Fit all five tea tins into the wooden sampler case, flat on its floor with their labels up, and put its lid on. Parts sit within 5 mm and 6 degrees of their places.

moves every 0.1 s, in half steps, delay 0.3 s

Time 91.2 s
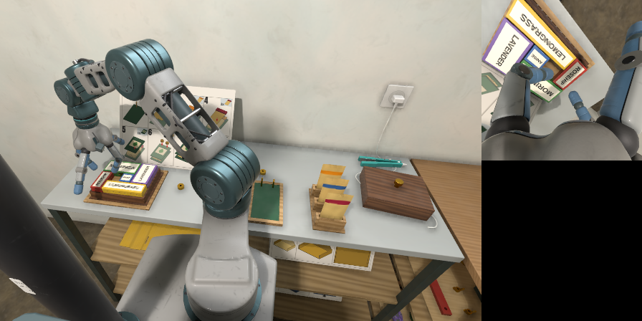C540 R393644402498600496401498513048t500466657i624500638m500533657r376500638e452551372

Rt500455502i475500517m500549502r525500517
Rt500457496i476500514m500547496r525500514
Rt500473495i483500509m500532494
Rt500486496
hold
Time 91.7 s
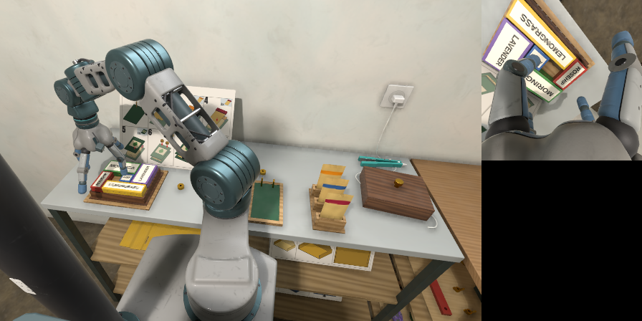C540 R393644402498600496401499513124t500427663i606500651m500571663r394500652e452551372

Rr501500501
R504496500t500508500i491500500m500492500r510500501
R514482498t500512500i488500500m500488500r513500500
R536468499t500511500i489500500m500489500r511500500
R570462498500502500500t500511499i489500499m500489499r510500499
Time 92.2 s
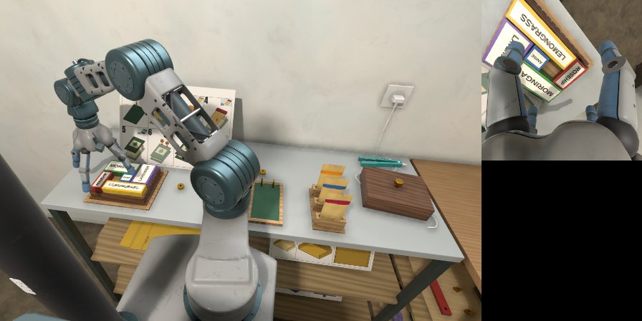C540 R393644402498600496401499513160t500407658i593500658m500593658r407500657e452551372

R602466497t500511500i489500500m500489500r511500500
R618470497500502498500t500511500i489500500m500489500r511500500
R624474497500502498500t500512500i488500500m500488500r512500500
R626476495t500511500i489500500m500489500r512500500
R628476495500502498500t500512500i489500500m500489500r512500500
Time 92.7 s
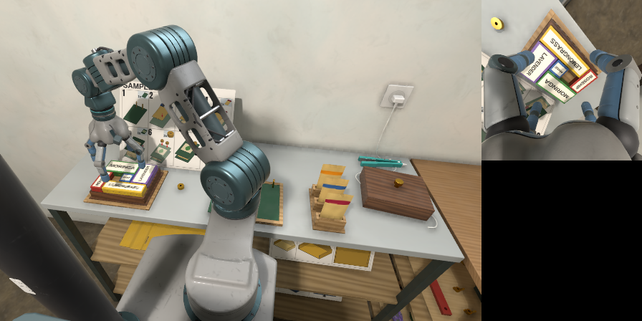C540 R410636402498600497401498514128t500427658i574500658m500574658r426500658e465544369

R628478495t500512500i488500500m500489500r512500500
R628482495500504498500t500512500i488500500m500488500r512500500
R628486495t500512500i488500500m500488500r512500500
R626488493t500512500i488500500m500488500r512500500
R626488493500502498500t500512500i488500500m500488500r512500500
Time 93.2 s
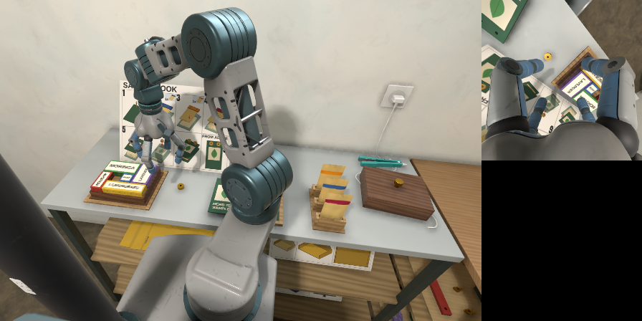C540 R444630401498600498401498516092t500446658i557500658m500558658r443500658e491535360

R626486495t500513500i487500500m500487500r513500500
R628484497500504498500t500506500i487500500m500487500r513500500
R630484497t500506500i493500500m500493500r506500500
R628486497500502498500i494500500m500494500r506500500
R626488497t500504499i496500499m500496499r504500499e547502461
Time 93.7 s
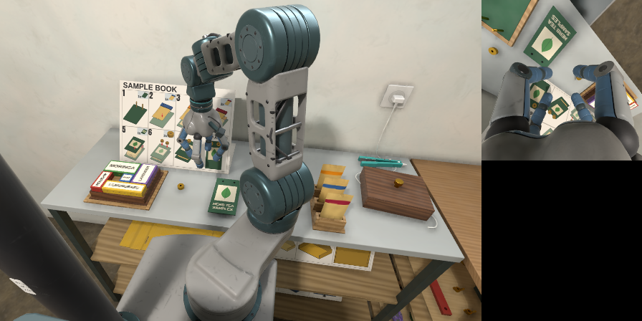C540 R478626400498600498402498518054t500466658i539500658m500539658r462500658e513530348

R626488497500502496500t500501500i497500500m500497500r503500500
R628486497500504498500
R624490499502504498500m500499500
R624494499
R626494497500502498500
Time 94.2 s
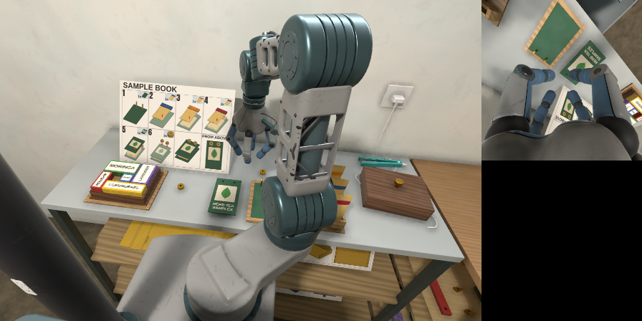C540 R513623400499600499402499520042t500470657i531500658m500531658r469500657e527530337

R626492497
R626494497500504498500
R626494495
R624496497
R622500497502502498500
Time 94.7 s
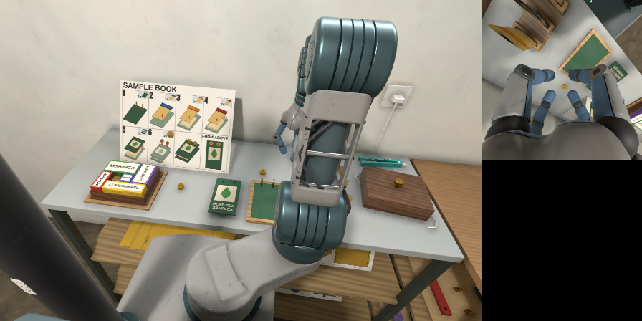C540 R547621400499600499402499522042t500470658i531500658m500531658r470500658e534531334

R624506497
R626512495500502498500
R626520495500504498500
R624526495
R622528497e571546526
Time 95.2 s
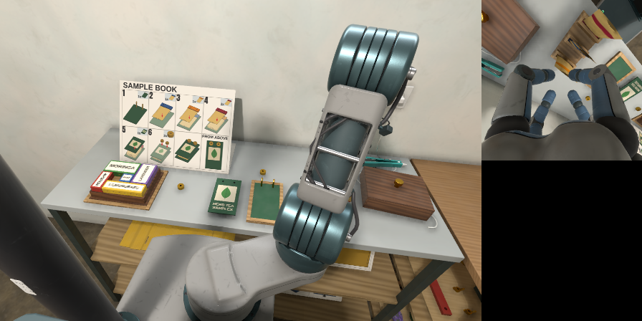C540 R581621399499600499403499523042t500470658i531500658m500531658r470500658e546534339

R620530501502502498500
R618536501
R608540501
R590540500
R570538500500502496500
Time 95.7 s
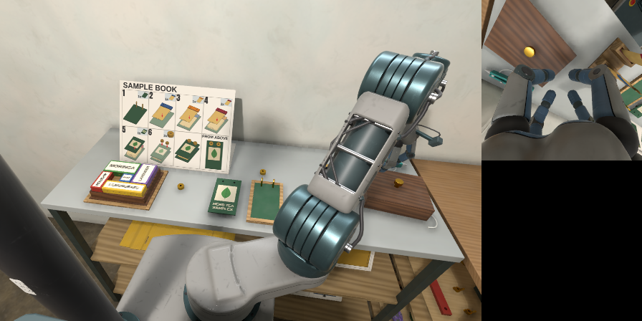C540 R614628398499600500403499526042t500470658i531500658m500531658r470500658e564545347

R542530501
R522522505
R508512504
hold
hold
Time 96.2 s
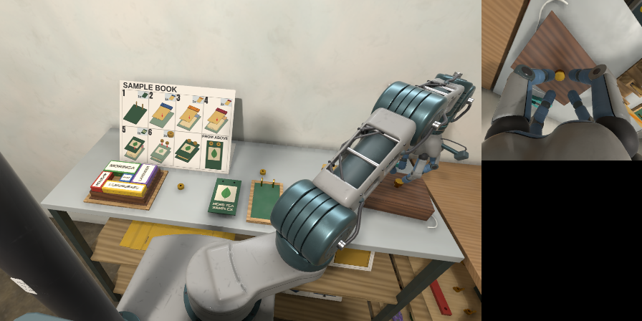C540 R633637398499600499404500526042t500470658i531500658m500531658r470500658e578561353

hold
hold
R500512500
R500526500
R502538500
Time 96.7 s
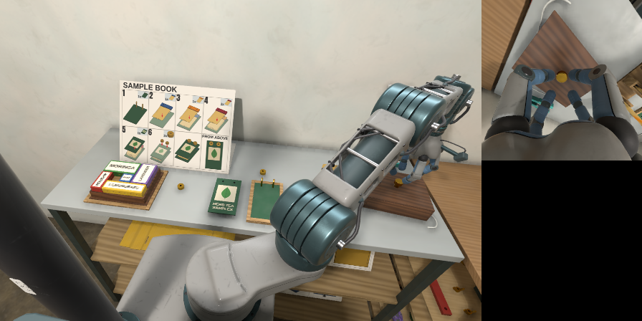C540 R634638398500600500404500526042t500470658i531500658m500531658r470500658e578562354

R502542500502500500500
R500536500
R500524500
R500512500500500500500
hold
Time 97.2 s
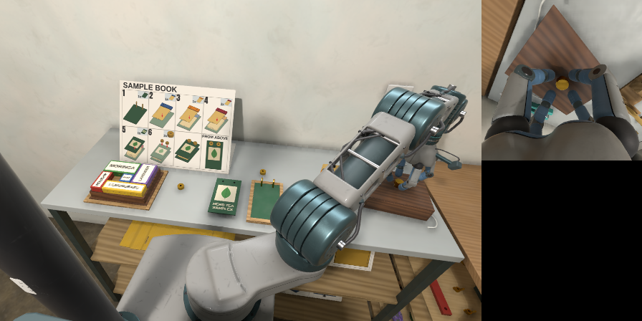C540 R634647398500600500404500526042t500470658i531500658m500531658r470500658e579564354

hold
hold
Rt500507500i493500500m500494500r507500500
Rt500513500i487500500m500488500r513500500
Rt500513500i487500500m500488500r513500500
Rt500509500i488500500m500487500r512500500
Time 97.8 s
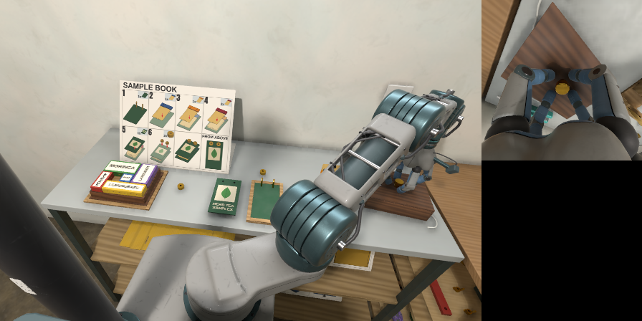C540 R634649398500600500404500526042t500470658i531500658m500531658r470500658e580565354

Rt500502499i497500499m500497499r502500499
Rt500509494i486500492m500487492r513500492
Rt500516490i476500485m500477485r523500485
Rt500519489i472500482m500472482r528500482
R498496502i471500481m500470482r529500482
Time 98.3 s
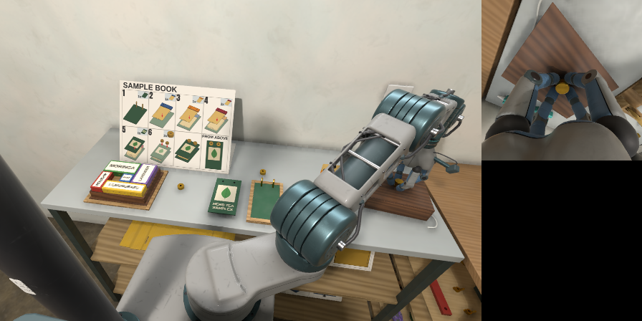C540 R634648398500600500404500526022t500481659i521500660m500522660r480500660e580565354

R500492502t500519489i470500481
R500488504m500470482
R496476510
R487462522500502500500
R469448547
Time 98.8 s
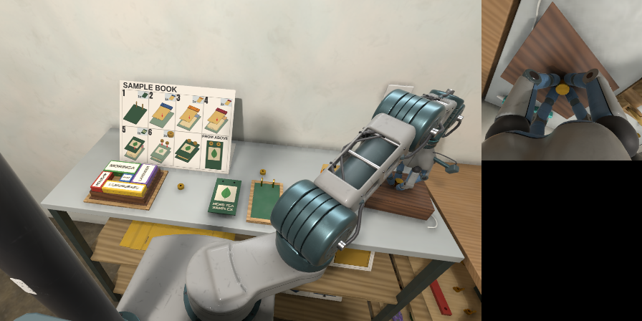C540 R634649398500600500404500526019t500482657i519500658m500521657r481500657e580565354

R448442571
R426444582500496500500
R412450580500492500500
R400456567500486500500e449472525
R391462555500482500500
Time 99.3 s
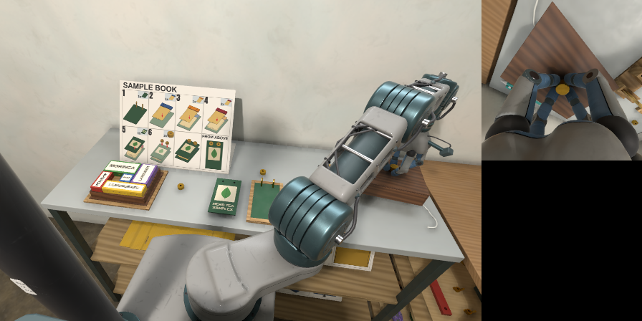C540 R628638408500600500404500527019t500483657i519500658m500521657r481500657e575562359

R385464539500480500500
R379462527500476502500
R378466517500476502500
R378470511500476502500t500518490r529501482
R376474505498478502500
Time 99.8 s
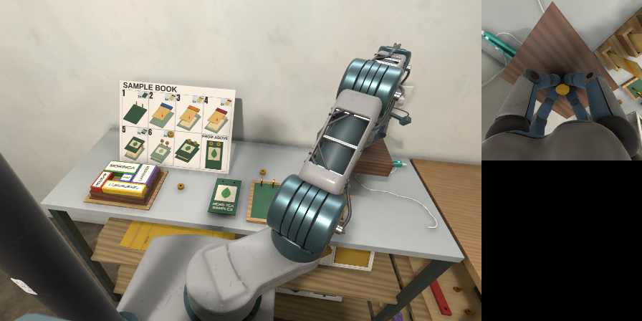C540 R601627424501600501401501514019t500483657i519500658m500521657r481500657e560553364

R376476499498478500500
R378478493500480500500
R378480487500482502500
R376482481498484502500
R374486479498488502500
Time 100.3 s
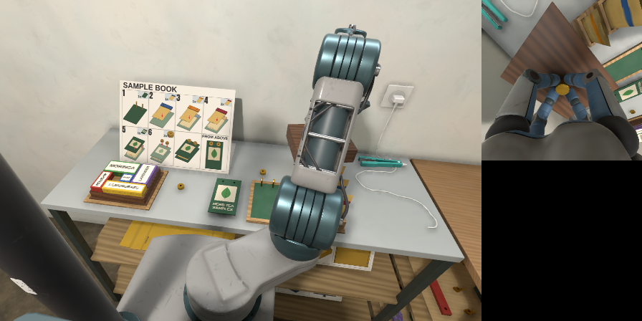C540 R567620426501600500400501493019t500483657i519500658m500521657r481500657e544541359

R375490473500492502500
R377492469500494502500e469488469
R377494469e471492477
R377496471e470492485
R375502473
